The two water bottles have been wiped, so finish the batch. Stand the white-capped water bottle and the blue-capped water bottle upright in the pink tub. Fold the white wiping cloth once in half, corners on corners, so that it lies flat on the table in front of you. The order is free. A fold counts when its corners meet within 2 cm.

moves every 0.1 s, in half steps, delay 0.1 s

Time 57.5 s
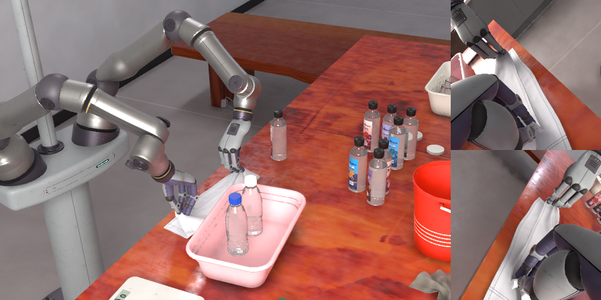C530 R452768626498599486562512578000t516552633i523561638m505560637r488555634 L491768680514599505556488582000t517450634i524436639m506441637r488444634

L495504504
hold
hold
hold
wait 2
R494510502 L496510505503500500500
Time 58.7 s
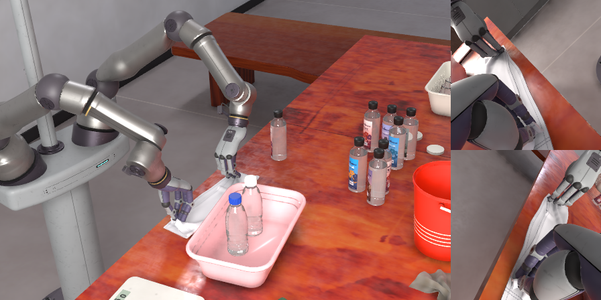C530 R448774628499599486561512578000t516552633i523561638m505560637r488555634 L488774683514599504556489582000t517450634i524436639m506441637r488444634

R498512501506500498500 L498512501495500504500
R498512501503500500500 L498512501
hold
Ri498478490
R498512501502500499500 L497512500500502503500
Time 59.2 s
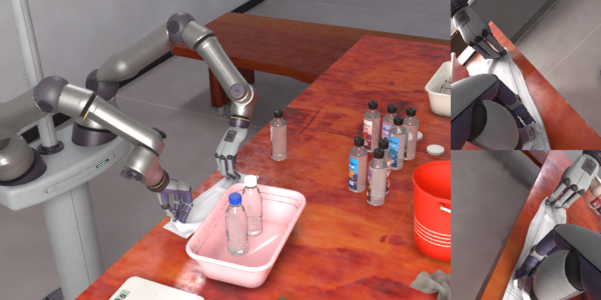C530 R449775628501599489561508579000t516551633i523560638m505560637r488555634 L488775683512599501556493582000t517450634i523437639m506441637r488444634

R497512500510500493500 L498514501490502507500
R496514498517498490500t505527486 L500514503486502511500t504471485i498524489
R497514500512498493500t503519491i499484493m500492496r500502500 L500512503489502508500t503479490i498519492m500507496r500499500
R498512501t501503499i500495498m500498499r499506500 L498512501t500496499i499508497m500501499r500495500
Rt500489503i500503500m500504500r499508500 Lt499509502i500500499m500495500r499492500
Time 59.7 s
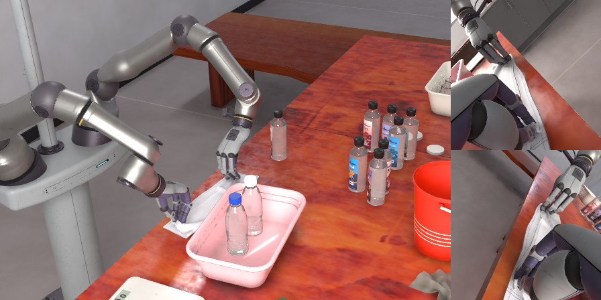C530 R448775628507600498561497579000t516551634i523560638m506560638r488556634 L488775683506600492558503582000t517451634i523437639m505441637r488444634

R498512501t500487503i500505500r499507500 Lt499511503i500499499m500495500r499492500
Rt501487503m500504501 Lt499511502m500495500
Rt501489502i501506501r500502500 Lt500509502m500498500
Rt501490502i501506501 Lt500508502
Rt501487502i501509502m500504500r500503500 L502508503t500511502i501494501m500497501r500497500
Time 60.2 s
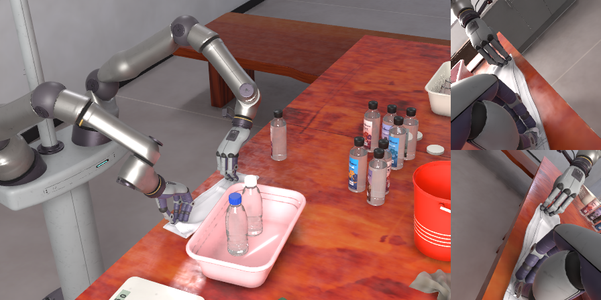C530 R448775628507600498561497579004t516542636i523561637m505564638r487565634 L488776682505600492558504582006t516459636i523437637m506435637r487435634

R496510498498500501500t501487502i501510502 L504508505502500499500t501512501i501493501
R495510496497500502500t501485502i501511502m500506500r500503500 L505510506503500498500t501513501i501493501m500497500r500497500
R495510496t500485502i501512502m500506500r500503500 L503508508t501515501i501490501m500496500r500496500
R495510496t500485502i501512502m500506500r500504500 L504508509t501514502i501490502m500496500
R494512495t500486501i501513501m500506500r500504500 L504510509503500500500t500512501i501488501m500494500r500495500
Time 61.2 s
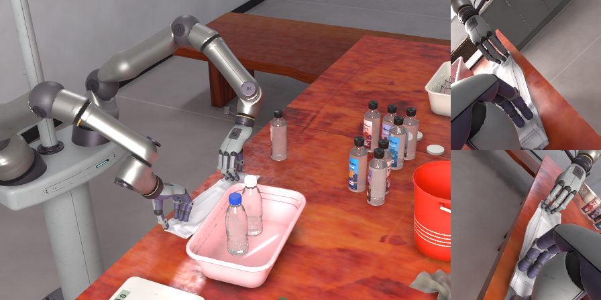C530 R447775626507600497561498579036t517523637i525576637m506575638r486574634 L490776686506600494557502582043t517482637i525421637m505423638r486423634

Rt502526494i499489498m500494498 Lt501484498i500503500m500504499r500504500
Rt503529491i499485496m500492497 Lt500495500i500499501m500500499r500500499
Rt501516495i499490498m500495499r500498500 Lt500495500i500502501m500499500r500498500
Rt500501501i500498500r500497500 Lt500491499i500505500m500504500r500503500
Rt499494503i500500501m500500501r500497500 Lt501479495i499510498m500508498
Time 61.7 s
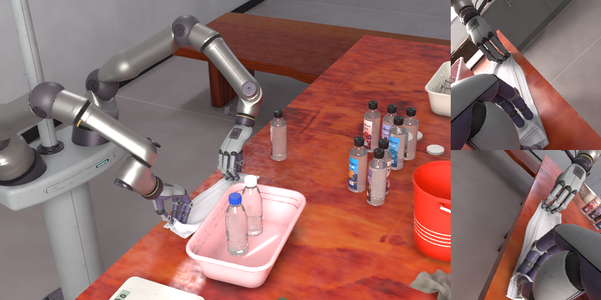C530 R447776626507600497561498579001t518549631i524566635m505567635r487570634 L490776685506600493557502582035t517475636i525422638m505424637r486423634

Rt499493503i500501501r500497500 Lt502477494i499513497m500510498r500505500
R499508498t499493503m500501502r500497500 Lt501489497i499509498r500504500
Rt499494502i500502501 Lt500502501i500504500m500503500r500505500
Rt499495502i500503502r500498500 Lt499508503i500500501m500501501r500505500
Lt499508503
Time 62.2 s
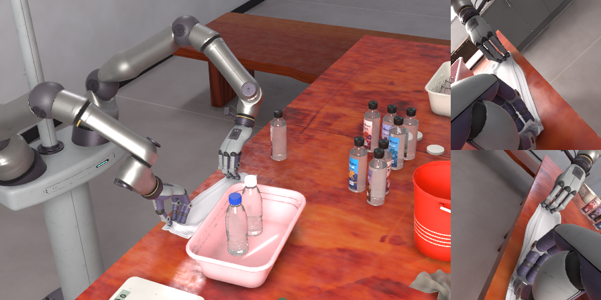C530 R447775626507600497561498579010t517541635i524566636m506568637r487566634 L490776685506600493557502582008t518457633i524431636m506434636r487431634

Rt500497501r500499500 Lt499507502i500499501r500502500
Rr500499500 Lt499505502r500502500
Rm500499500r500499500
Rt500498501 L501508502t500503501i500499501m500500501
Lr500501500
R500510500497500502500 L501508502503500498500r500501500
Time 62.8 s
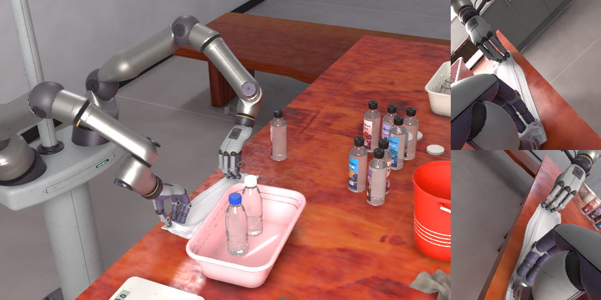C530 R447775626507600497561498579012t517538636i524566637m506567637r487564634 L490776685506600493557502582018t517466636i524430637m506434637r487435634

R501508502490500507500r500499500 L499506498508500494500m500501500
R501506502487502512500 L498506497514498489500
R502506503484502512500i500502501 L498504497516498488500
R504504505484502512500 L498504497518498487500
R504504505482500513500 L496502495518498487500
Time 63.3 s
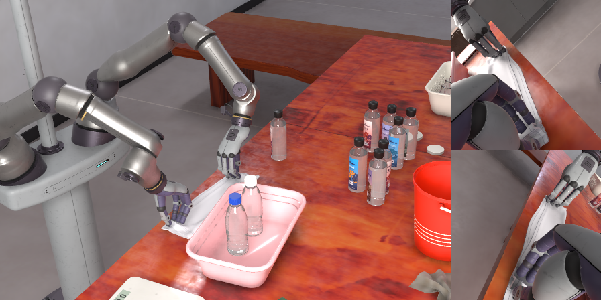C530 R447775626500599488562510578013t517537637i524566637m506567637r487563634 L489775685512599503556491582018t517467636i524430637m505434638r487436634

R502504503482500513500t500495500i501506501m500505500r499509500 L496504495518500487500t500501500m500494500r500495500
R502504503482502513500t500492500i501511501m500509500 L498502497518500487500t500507500i501492501m500489500r499490500
R502504503487502510500i501512501m500507500r499510500 L498502497513498490500i501490501m500490500r499490500
R502504503494500505500i501512502m500505501 L499504498506498495500i501489501r499491500
Ri501510502m500503501 L499504498503500498500i501489501m500497500
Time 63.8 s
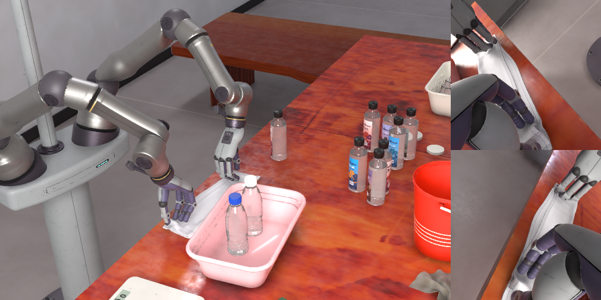C530 R447774627490596476561525575026t516530637i524571636m505573637r486573634 L489774685521596516553475581030t517473636i524428637m506425637r486426634

Ri501510502m500503501 Li501490502
R498508501498500501500i501510502 Li501490502m500498500
Ri501510502 L500506500m500498501
Li501490502
R498502501i501511503 L500500500i501490502m500500501
R498488501m500501501 L500486500i501489502
R500474503 L499474498
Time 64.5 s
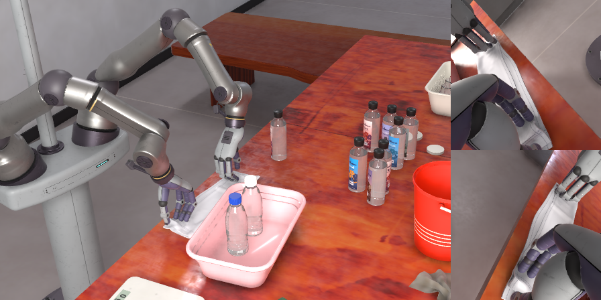C530 R447774627490596475561526575030t516529637i525574638m505576638r486575634 L489774685522596516553474581035t516474636i525423638m505422638r486422634

R501466502m500498500 L502466499i500499501
R502470499i500495499 L500468500i499506499m500500499
R499484498i499492498 L500482500i499508499
Ri499492498
R500500500
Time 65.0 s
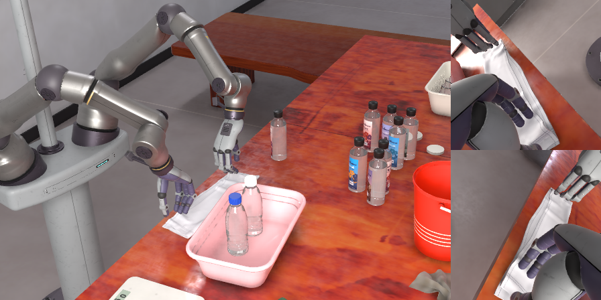C530 R447767627489596475560526575031t516529637i525578639m506575638r486575634 L489767685522596517553474580036t516474636i525421638m505423638r486422634

hold
R497490500502502499500t500496500i500503500m500503500r500504500 L500490503498500501500t500503501i500498500m500498501r500498500
R486468495505504496500 L500468513496496505500
R474444489509508496500t500496500i500504500m500504499r500504500 L496444525493492508500t500505500i500495500m500495500r500495500
R460424487512512493500t500493500i501507500m500507499r499507500 L495422536490488510500t500505500i501495500m500494500r499494500
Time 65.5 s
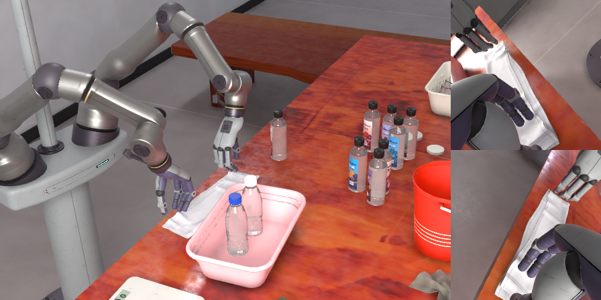C530 R446764627490597476562524575034t516526637i525577638m505577638r486578634 L489764686520597516553476581038t516476637i525421638m506422638r486421634

R450412487514516492500t500497500i500504500m500504500r500503500 L493412548490484513500t500502500i500498500m500497500r500497500
R439412485514518492500t500493500i501507500m500507500r499507500 L489412553490482513500t500506500i501494500m500494500r499494500
R431416484512520493500t500497500i500503500m500503500r500502500 L490416557490482510500t500503500i500497500m500497500r500498500
R426420485511520494500t500492500i501507500m500507500r499507500 L487420560492480509500t500508500i501492500m500493500r499493500
R426424485511520494500t500497500i500502500m500502500r500502500 L486424562492480509500t500502500i500498500m500498500r500498500
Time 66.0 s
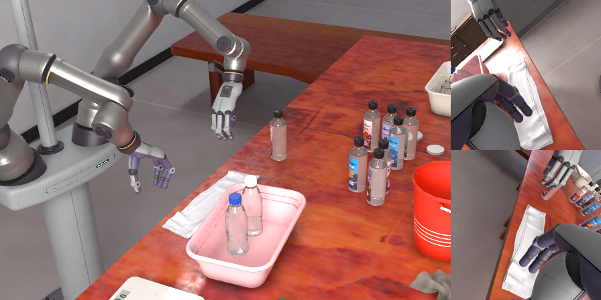C530 R431741623495599489574511566050t516519637i526585638m506585638r485585634 L486741698509599508542489590052t516483637i526414638m505414638r485413634

R424424484511520494500t500493500i501507500m500507500r499507500 L486424562492480509500t500506500i501494500m500494500r499494500
R428430486509518496500t500497500i500502500m500503500r500503500 L489430556492482509500t500503500i500498500m500498500r500498500
R439440488508516497500t501492500i501507500m500507500r499508500 L490442547495484506500t500508500i501493500m500493500r499493500
R458458491506510498500t501491500i501509500m500509500r499509500 L493460535496488505500t500508500i501492500m500492500r499492500
R481480494 L495480516
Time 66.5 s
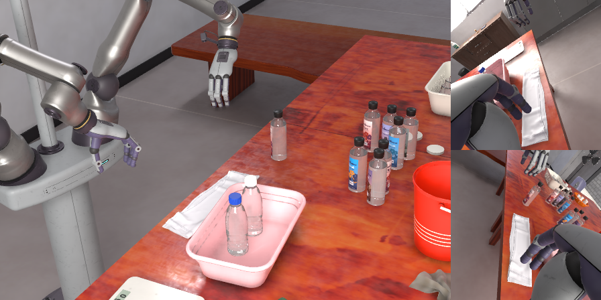C530 R412721620500600499585501553064t516511637i526591638m505592638r484593634 L482721714502600501525499597066t516490637i526408638m506407638r484407634

R496496498501502502500t500496500
Ri500501500m500501500
hold
R501500502
hold
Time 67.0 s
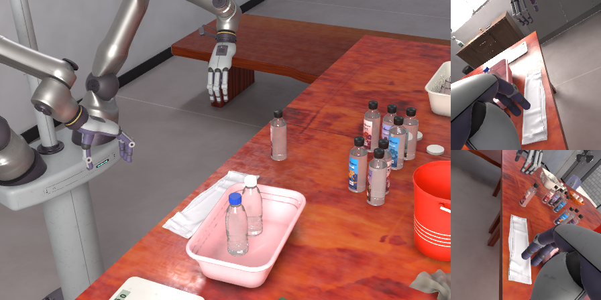C530 R410719619500600500586500551080t517503637i527599638m506600638r484600634 L482719716500600500523500597079t516496637i527401638m505401638r484400634

hold
hold
hold
hold
hold
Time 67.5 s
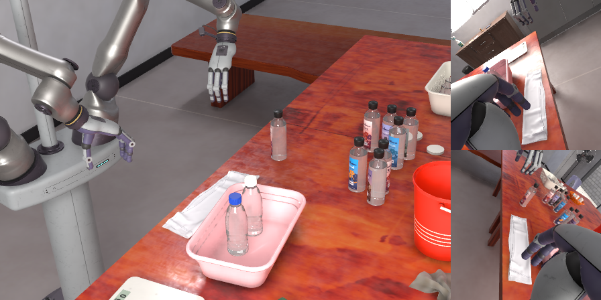C530 R410719619500600500586500551080t517503637i527599638m505600638r484600634 L482719716500600500523500597079t516496637i527401638m505401638r484400634

hold
hold
hold
hold
hold
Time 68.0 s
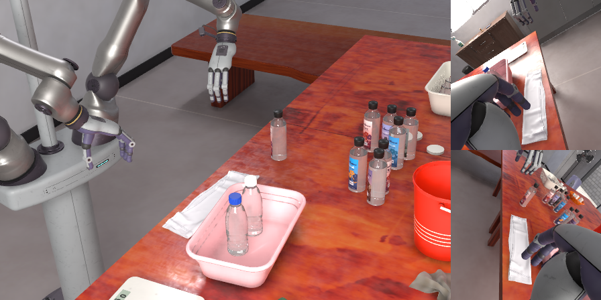C530 R410719619500600500586500551080t517503637i527599638m506600638r484600634 L482719716500600500523500597079t516496637i527401638m506401638r484400634

done
